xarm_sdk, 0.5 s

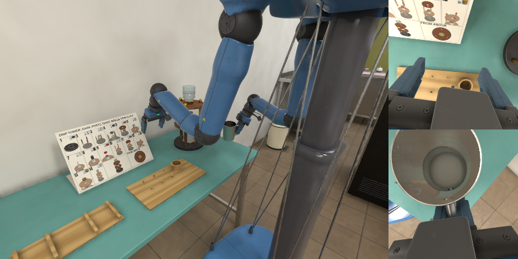R 423 -264 132, 27 20 -94, 83 -54 12, 15. L 565 258 244, 38 2 -93, 6 -100 0, 94. Base. Camera -312 683 662, 71 -57 -41, -62 -78 1
right.set_servo_cartesian([423.3, -264.5, 132.5, 172.5, -18.6, 59.3])
right.set_gripper_position(134)
left.set_servo_cartesian([565.0, 257.6, 244.4, 180.0, -22.2, 3.6])
left.set_gripper_position(850)
base.move(0.0, 0.0, 0.0)

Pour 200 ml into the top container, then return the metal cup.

right.set_servo_cartesian([386.2, -270.0, 73.2, 179.4, -19.9, 57.7])
right.set_gripper_position(0)
left.set_servo_cartesian([565.0, 257.7, 244.4, 180.0, -22.2, 3.6])
